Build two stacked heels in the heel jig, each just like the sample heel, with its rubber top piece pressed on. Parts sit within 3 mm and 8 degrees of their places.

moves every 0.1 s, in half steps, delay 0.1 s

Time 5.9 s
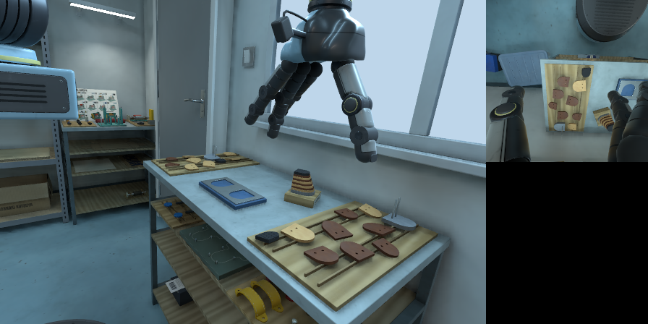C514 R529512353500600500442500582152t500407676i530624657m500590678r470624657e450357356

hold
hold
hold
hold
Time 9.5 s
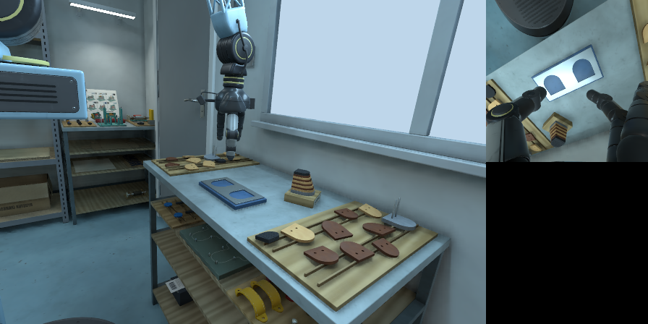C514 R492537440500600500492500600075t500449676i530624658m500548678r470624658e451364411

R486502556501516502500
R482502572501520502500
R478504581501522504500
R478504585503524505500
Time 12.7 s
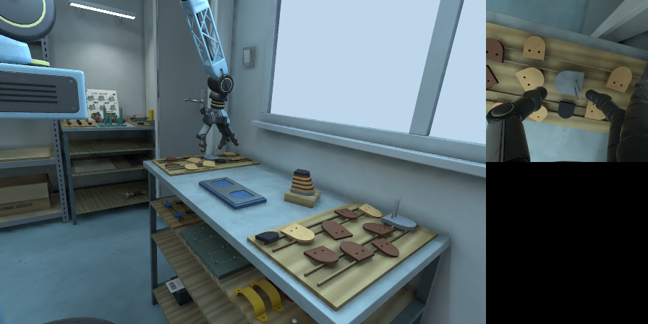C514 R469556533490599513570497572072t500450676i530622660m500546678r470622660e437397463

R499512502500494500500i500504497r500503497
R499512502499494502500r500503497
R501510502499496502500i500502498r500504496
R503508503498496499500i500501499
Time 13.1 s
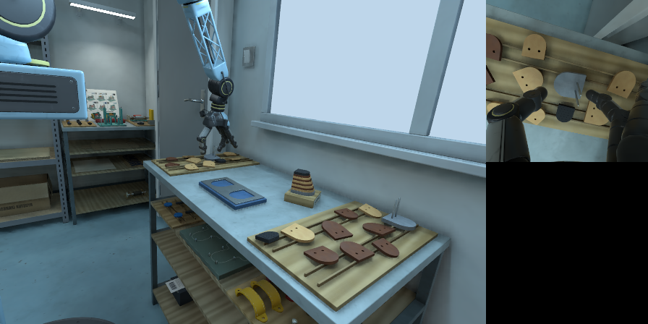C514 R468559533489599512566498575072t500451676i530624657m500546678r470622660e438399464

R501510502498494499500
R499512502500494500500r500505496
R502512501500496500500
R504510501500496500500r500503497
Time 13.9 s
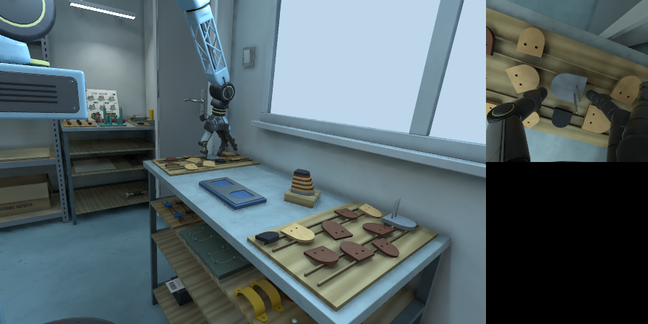C514 R469564534488599511562499579072t500451676i530625657m500546678r470625656e440404466

R498510499
R498508499
hold
hold
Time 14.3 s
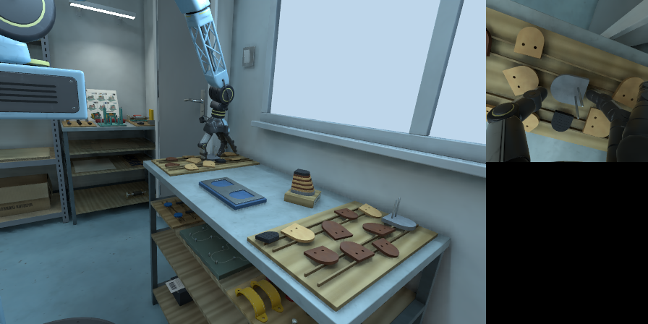C514 R468566534488599511562499578072t500451676i530625657m500546678r470625656e441405467

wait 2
Rt500501500m500499500
Rt500505500m500496500
Rm500495500
Rt500505500m500495500
Rt500505500m500495500
Rt500505500m500495500
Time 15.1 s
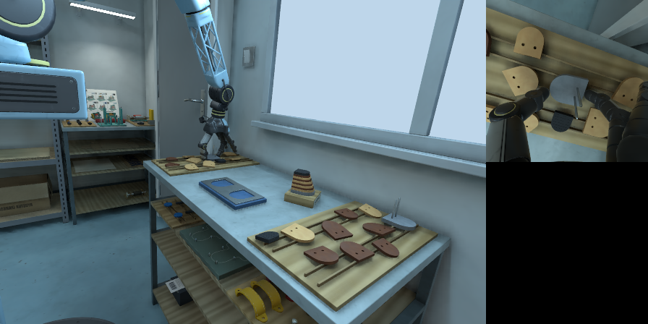C514 R468566534488599511562499578064t500455676i530625657m500543678r470625656e441405467

Rt500501500m500498500r500499501
Rt500506499i500496503m500490499r500496504
Rt500511498i500493506m500482497r500493506
Rt500514497i500493506m500478495r500493506
Ri500492506m500480495r500492506
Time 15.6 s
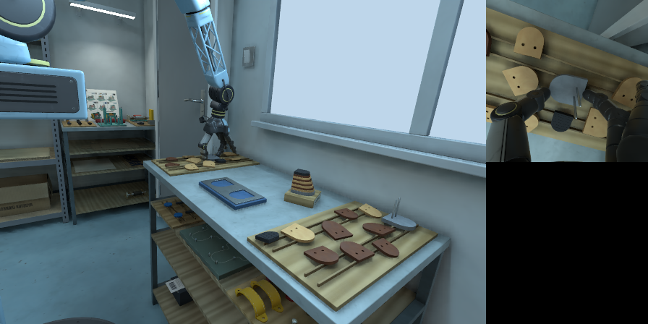C514 R468566534488599511562499578059t500457676i530620661m500539678r470620661e441405467

Rt500516497i500492506m500479495r500492506
R500498500i500492506r500492506
R500488500t500513498i500492505m500482496r500492505
R501470496i500492505r500492505e485480494
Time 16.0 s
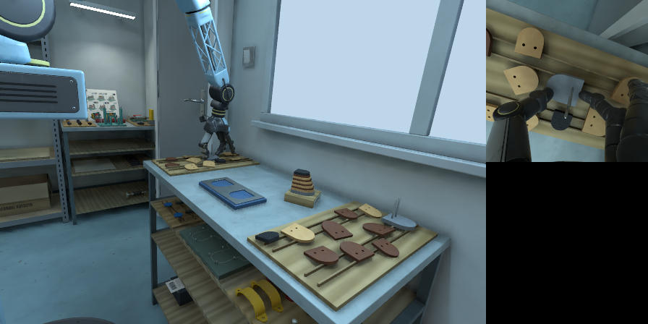C514 R469565534488599511562499579046t500463675i530611668m500532676r470611668e441405467

R502456492t500514497i500492505r500492505e483468487
R504456478498500499500i500492505r500492505
R509462461i500492504r500493504
R514476442496502499500
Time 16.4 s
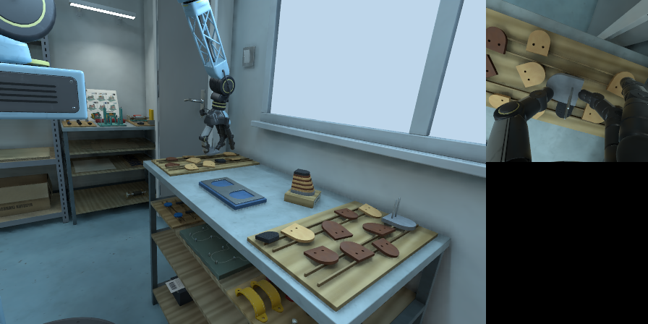C514 R469556531489599510562499578045t500463675i530602674m500531677r470602673e438399464

R517488430
R516494426497502497500i500497501
R516496421495502496500
R516494419
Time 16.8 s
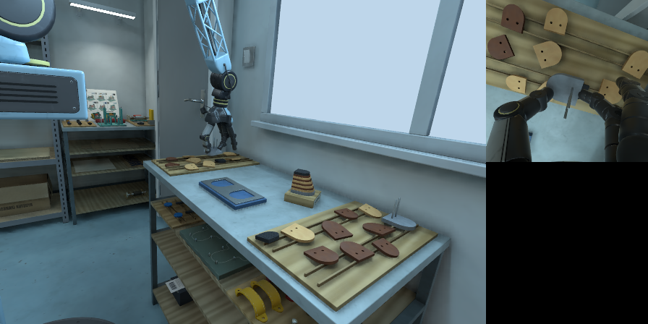C514 R473554516491599509563499577045t500463675i530596676m500531677r470599675e439391457

R519494418496502499500
R521494417494504498500
R519496418
R517496422496502499500
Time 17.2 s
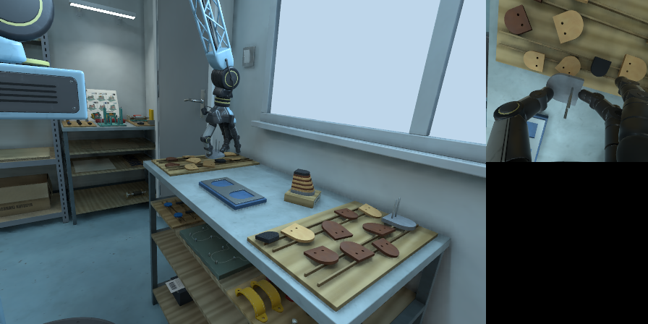C514 R477552498492600506565500576045t500463675i530595676m500531677r470599675e442385450

R518496420495502496500
R517496422495502496500
R515496423494502498500
R517496422496504499500
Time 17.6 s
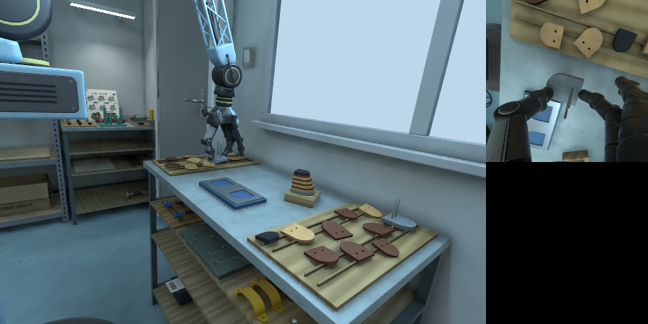C514 R481552480494600503566501575045t500463675i530595676m500531677r470599675e445380443

R516496419497504497500
R517498417495502496500e506486477
R516498421494502498500e508488479
R515508430496502499500e515496481
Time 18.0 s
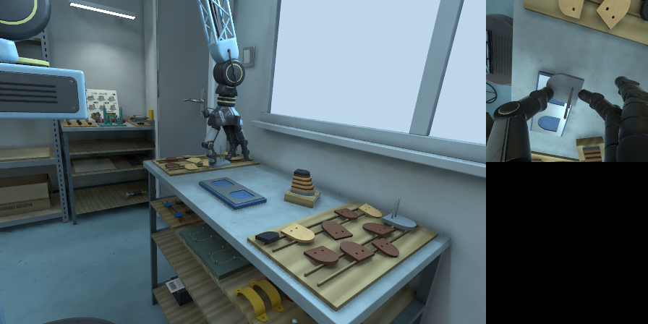C514 R484551462496600501568502574045t500463675i530595676m500531677r470599675e448377436

R515520440496502499500e524508488
R509534459e529520500
R505540481
R502536494
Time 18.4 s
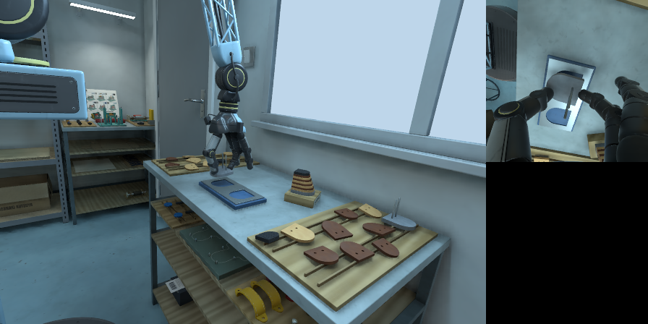C514 R487557451497600499569503573045t500463675i530595676m500531677r470599675e453378433

R502526499
R502512501
R500504500
hold
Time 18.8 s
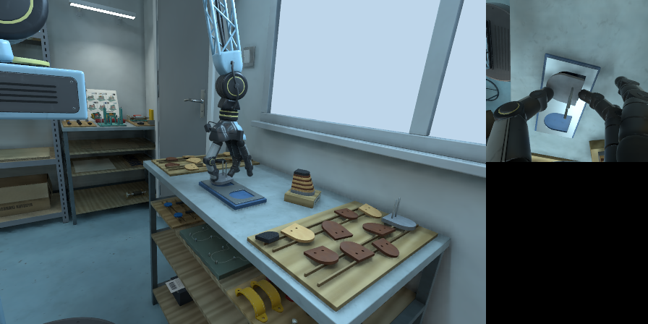C514 R487561451497600499569503573045t500463675i530595676m500531677r470599675e458382435

hold
R501500502499500498500
R501500502497500497500
R501502504494500498500
R501504504492500498500
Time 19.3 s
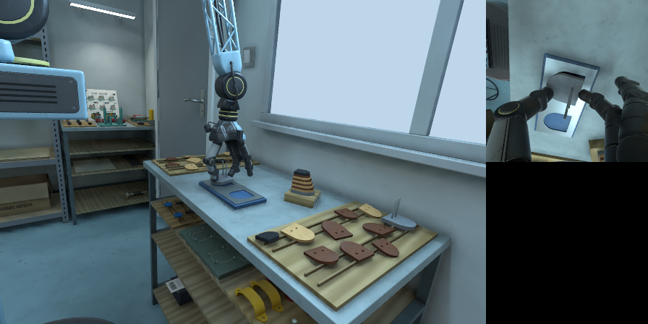C514 R487562451498600498569503573045t500463675i530595676m500531677r470599675e456383437

R501504504491500495500
R500502506491500495500
R501502504493498496500
R501502502494498498500
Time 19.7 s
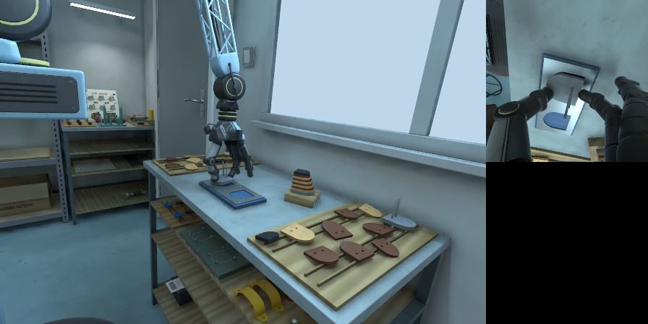C514 R488562452500600492569506572045t500463675i530595676m500531677r470599675e450385444

hold
R500500500
hold
hold
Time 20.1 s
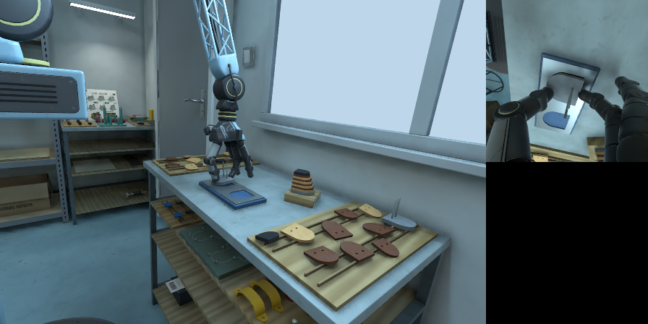C514 R488563452501599489568507573045t500463675i530595676m500531677r470599675e448386447

hold
R500500500
hold
R502502501
R502504501
R500504500
R500504500
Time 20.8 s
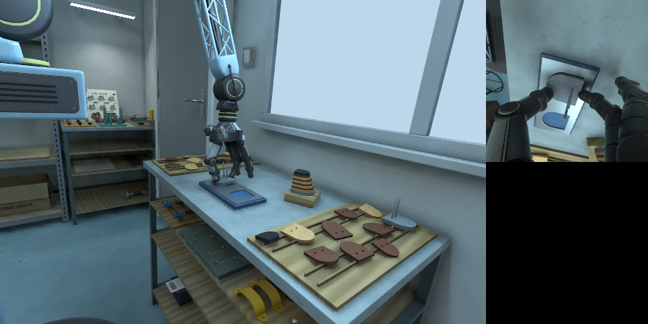C514 R488563453501599489568507573045t500463675i530595676m500531677r470599675e448386447

R500504500
R500504500
R498504499
hold
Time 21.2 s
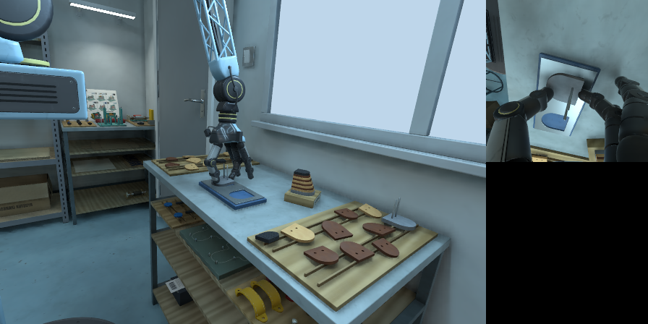C514 R488564453501599489568507573045t500463675i530595676m500531677r470599675e449387448

R500500500
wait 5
R498500499
hold
R498500499
hold
R498500499
hold
R500500500
hold
R498500499
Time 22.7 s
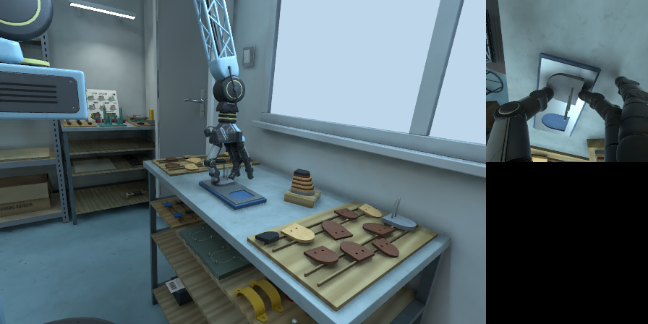C514 R488564453501599489568507573045t500463675i530595676m500532677r470599675e449387447

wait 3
Rt500511497m500487497r500499500
Rt500504499m500496499
Rt500499500m500501500r500501500
Rr500501500
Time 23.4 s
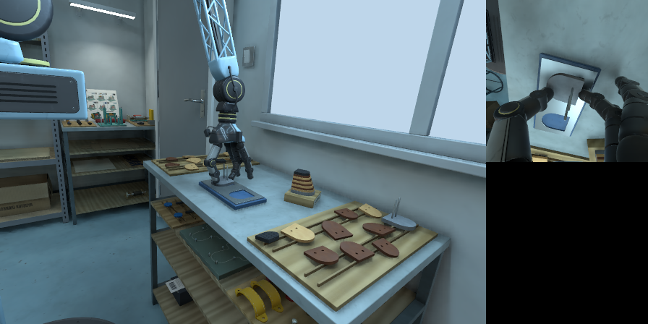C514 R488564452501599489568507573046t500463675i530595676m500532677r470598675e449387447

Rt500498500
R501500498t500498500m500501500
R501500498t500496500m500503500
Rt500493500i500510495m500508500r500508495
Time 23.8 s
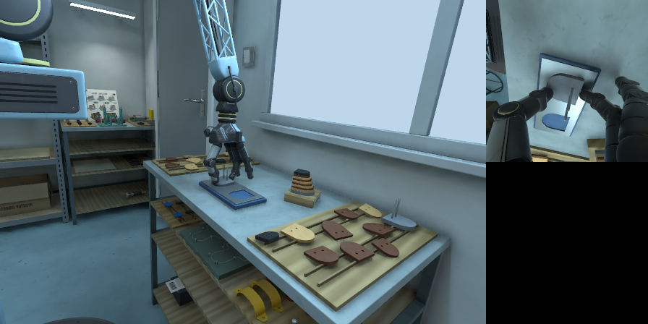C514 R488564452501599489568507573049t500462675i530595676m500534677r470599675e449387447

Rt500490500i500519489m500514501r500514491
Rt500490500i500520488m500518501r500515490
Ri500518488m500517501r500516489
Ri500511492m500515501r500513490
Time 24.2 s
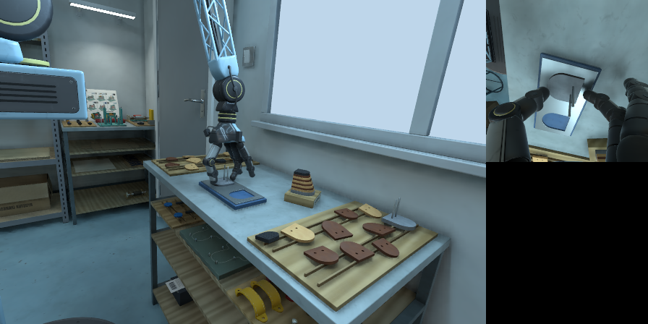C514 R488564452501599489568507573066t500454675i530611667m500543677r470610668e449387447

Ri500508494r500509493
Ri500505496m500498500r500504496
Rm500493500r500504496
Rm500492500
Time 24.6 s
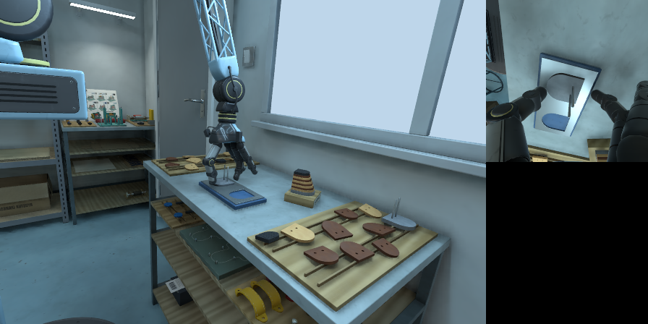C514 R488564452501599489568507573083t500450675i530624658m500556678r470622660e449387447

Rr500505496
hold
Rr500503497
hold
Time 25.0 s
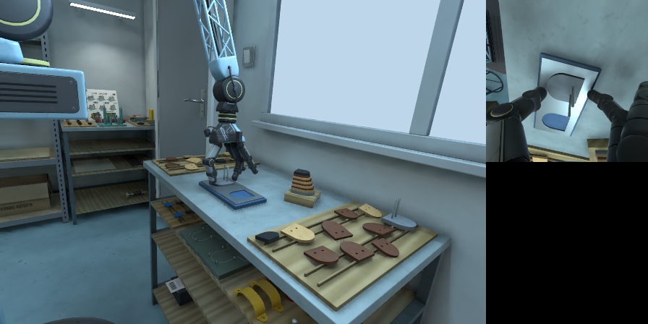C514 R488564452501599489568507573076t500450675i530625657m500549678r470624657e449387447

hold
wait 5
R500492500t500503500m500496500
R500480500r500499501
R499458498t500507500i500497502m500489499r500495504
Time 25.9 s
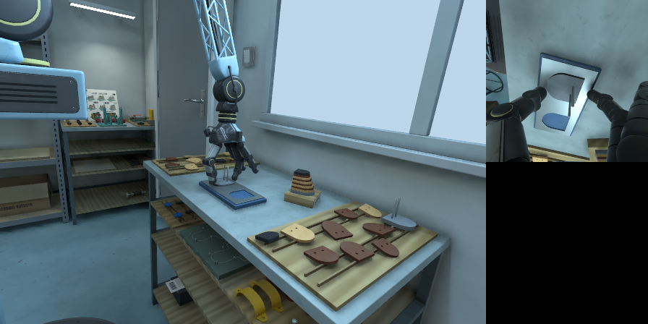C514 R488564452501599489568507573075t500450675i530625657m500548678r470625657e448387447

R501438498t500502500i500500499m500498500r500501500
R507428491501496498500i500501499r500501499
R517430484501490498500
R534446466499482498500m500502500
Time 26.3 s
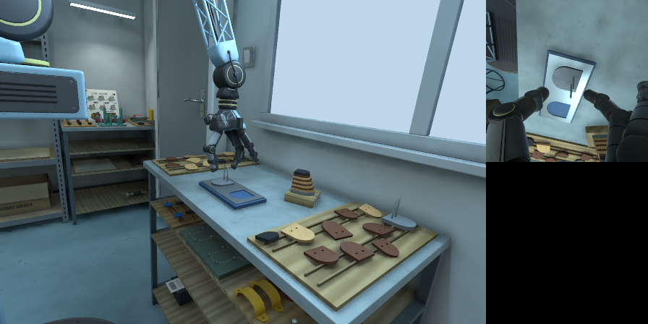C514 R488551452502599490567506574066t500454675i530623658m500543678r470623658e442377441

R553464452499474496500
R563476445500470494500
R567478440502468494500
R566480441502466494500
